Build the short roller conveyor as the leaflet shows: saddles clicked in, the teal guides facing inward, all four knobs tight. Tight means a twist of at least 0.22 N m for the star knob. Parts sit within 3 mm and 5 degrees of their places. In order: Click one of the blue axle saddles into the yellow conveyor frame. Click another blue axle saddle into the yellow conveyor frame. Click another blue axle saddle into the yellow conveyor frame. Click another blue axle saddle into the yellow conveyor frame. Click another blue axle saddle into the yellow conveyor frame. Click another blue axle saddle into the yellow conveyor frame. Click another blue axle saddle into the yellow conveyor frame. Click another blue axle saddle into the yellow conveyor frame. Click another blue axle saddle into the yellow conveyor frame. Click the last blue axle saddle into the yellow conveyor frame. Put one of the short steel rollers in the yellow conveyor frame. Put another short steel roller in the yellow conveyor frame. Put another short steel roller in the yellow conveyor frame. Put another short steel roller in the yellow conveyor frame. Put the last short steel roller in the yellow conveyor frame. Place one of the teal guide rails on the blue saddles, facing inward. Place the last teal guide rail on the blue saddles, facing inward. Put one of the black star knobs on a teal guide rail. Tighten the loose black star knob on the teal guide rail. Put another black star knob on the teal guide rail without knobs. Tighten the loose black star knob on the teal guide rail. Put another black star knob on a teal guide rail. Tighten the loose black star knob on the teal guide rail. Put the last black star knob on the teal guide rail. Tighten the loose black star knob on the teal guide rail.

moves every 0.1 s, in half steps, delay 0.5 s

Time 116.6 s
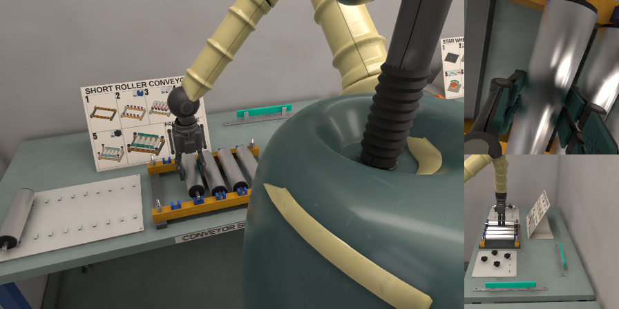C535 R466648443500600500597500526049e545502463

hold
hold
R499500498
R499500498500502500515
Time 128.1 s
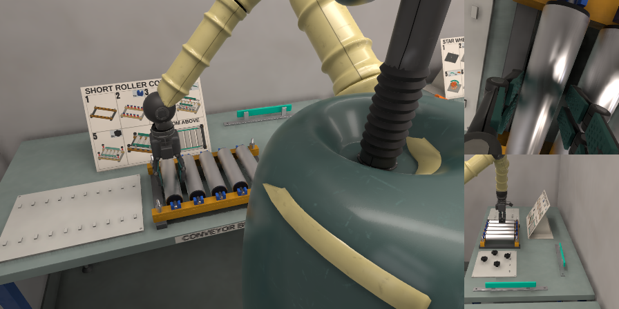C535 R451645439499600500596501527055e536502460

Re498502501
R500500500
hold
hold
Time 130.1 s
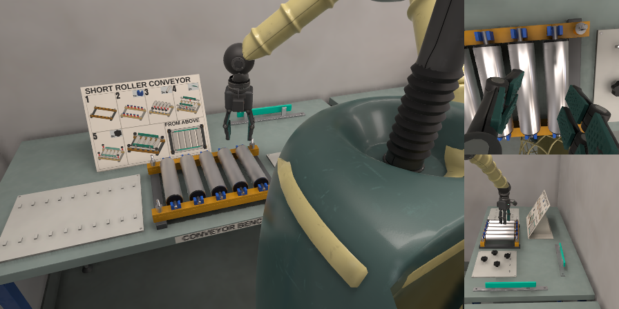C535 R512625464500600500599500486055e611497442

R494502500
hold
hold
hold
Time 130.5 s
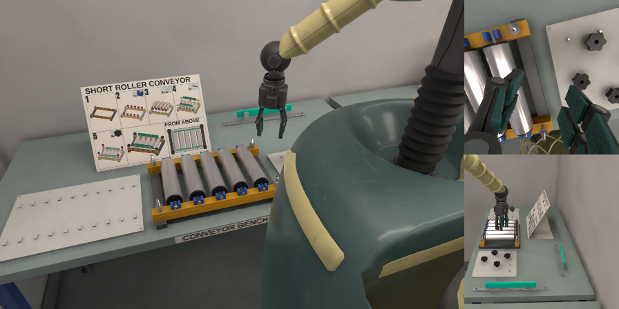C535 R533625466499600500597501474055e625496434

hold
R500480513500502500479
R501462533500506500500
R504462571500514500500
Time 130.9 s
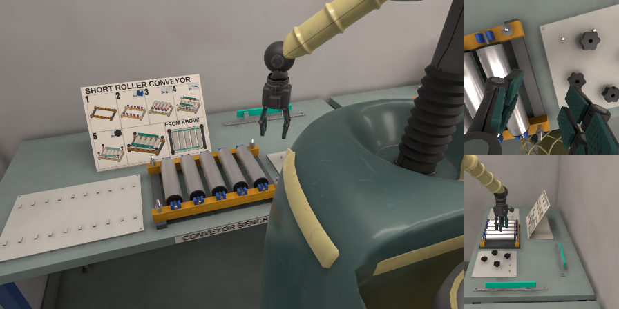C535 R533625466500600500596500473055e625496434

R506474604500522500500
R505488626499528498500
R505496632501532497500e473534537
R506500634502538499500
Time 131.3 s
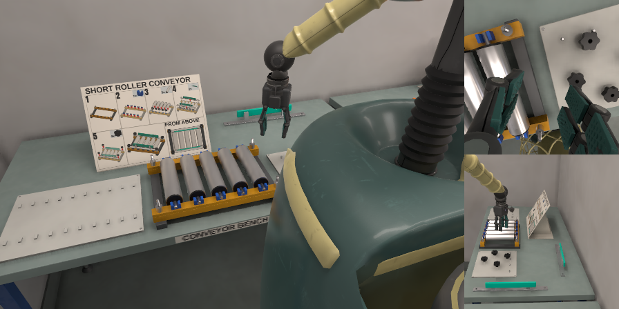C535 R533622468500600500596500472051e626496433

R507502636503540501500
R505504632502542499500
R504504628502544499500
R504502628502544499500
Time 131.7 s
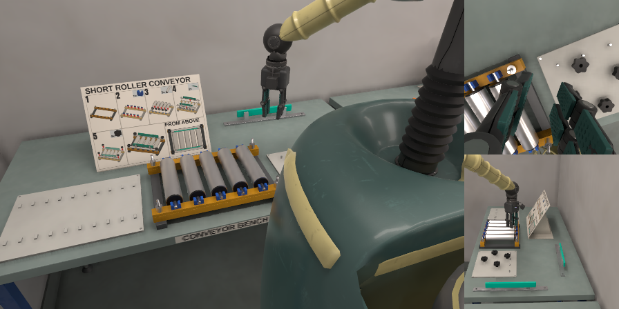C535 R534617491500600499590499456034e622501439

R507500631502542499500e447558542
R507506631504542499500e444570546
R506518630504540499500
R503548614503536501500
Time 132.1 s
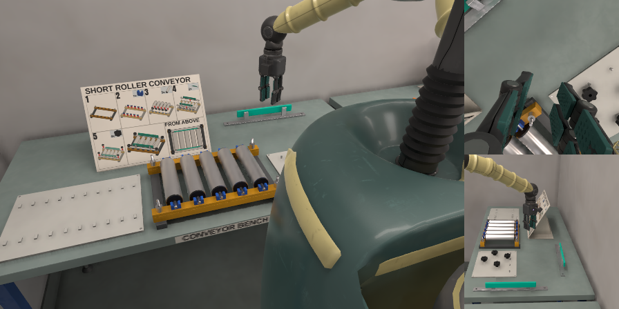C535 R535618520500600499572499431034e613510447

R501576596504532501500
R500600566504528499500
R499606539502522499500
R499586515502512499500
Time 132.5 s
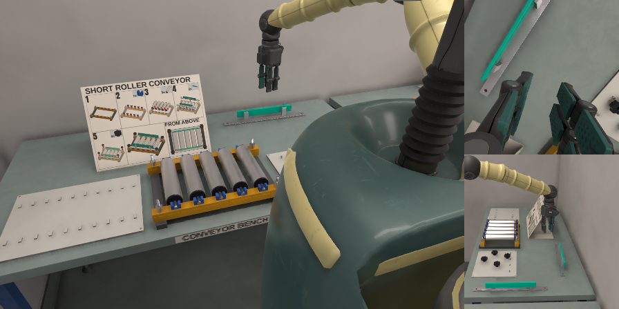C535 R536618549500600499547499412034e600526457

R498556505
R497528499
hold
hold
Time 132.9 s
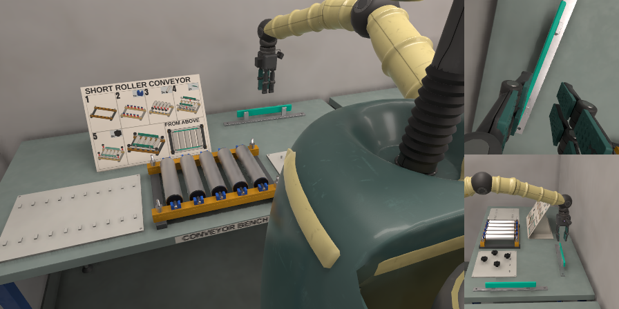C535 R536635567500600499526499403034e589547465

hold
hold
hold
R499514498
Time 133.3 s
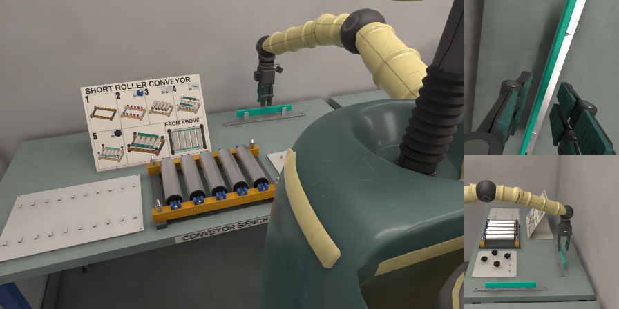C535 R536646568500600499523499403034e588551466

R501528496
R501538497
R501536502
R500526500
R498514501
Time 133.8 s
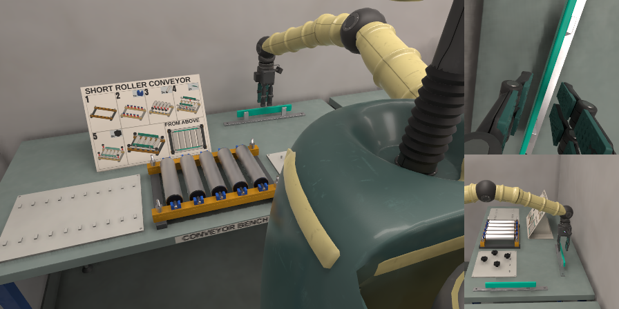C535 R536646568500600500523500403034e588552467

R500504500
hold
R499500498502500499466
hold
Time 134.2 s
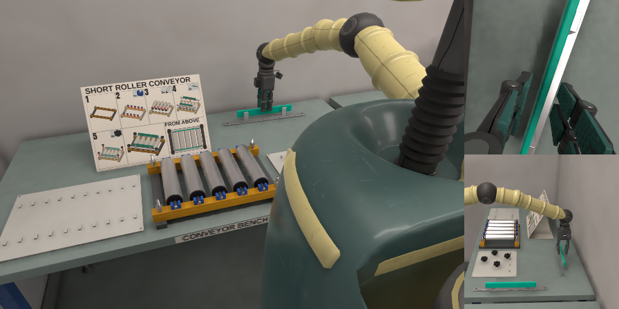C535 R536654568500600500523500403034e587556467

hold
hold
hold
hold
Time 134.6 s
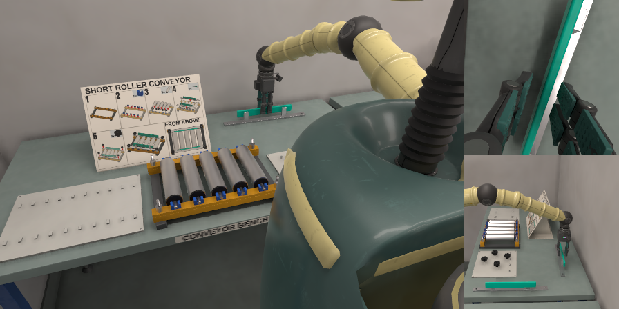C535 R536655568500600500523500403034e587556467

hold
R500498500
hold
hold
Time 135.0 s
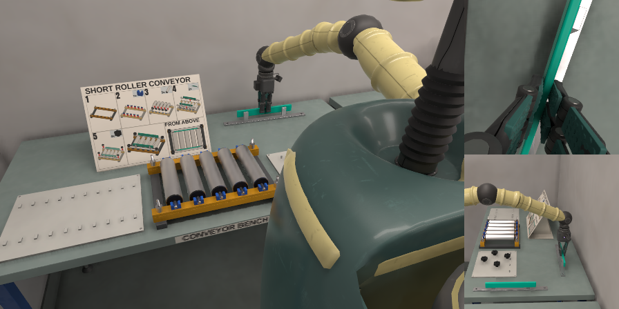C535 R536655568501600501523500403010e587556467

hold
hold
R500498500
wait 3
R499476498
R500450494
R502418487e521448488
R501400474
R498394454
R496404429498500501500
R491430403
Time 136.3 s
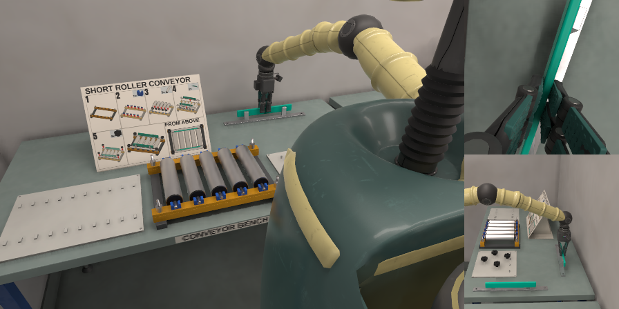C535 R536653568501600501523500403010e588552467

R486456386498498501500
R485480378
R485490376e528426454
R487496375e524434455
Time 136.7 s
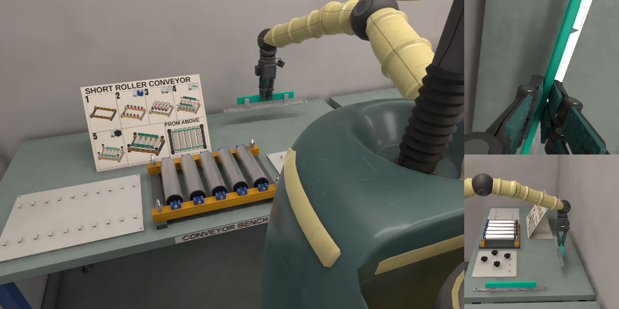C535 R536633561500600501523501403010e595533461

R489496374e520438455
R490498374497498499500
R490498374
R490498374
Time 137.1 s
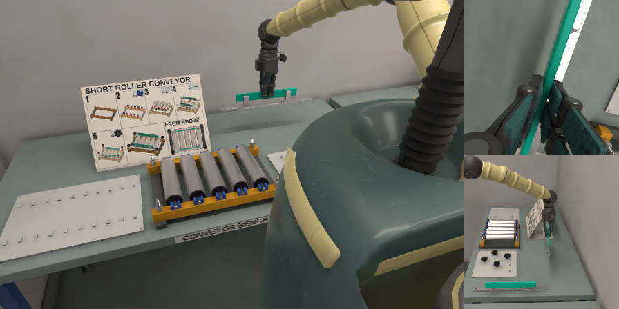C535 R534625536500600501524501403010e603513450

R489498374
R478498376498498501500
R467500380e481460458
R460500383497498499500e469464460
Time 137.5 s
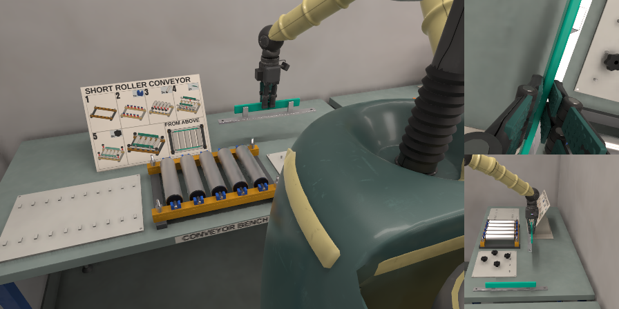C535 R532625509500600501524501403010e606499439

R452500385e458466460
R443500389e448470461
R433500392e440474462
R425500398e432480465
